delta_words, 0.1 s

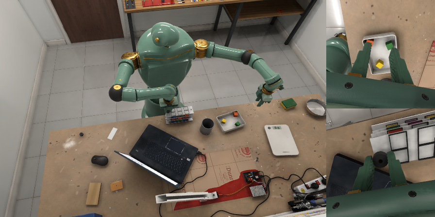R 36 1140 693, 0 100 0, 99 0 17, 23. L 603 1056 704, 0 100 0, -5 0 -100, 31. Base. Camera 2036, 0 85 53, 100 0 0

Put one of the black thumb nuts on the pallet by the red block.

R left 1 down 3 close 23 L right 0 B500500500
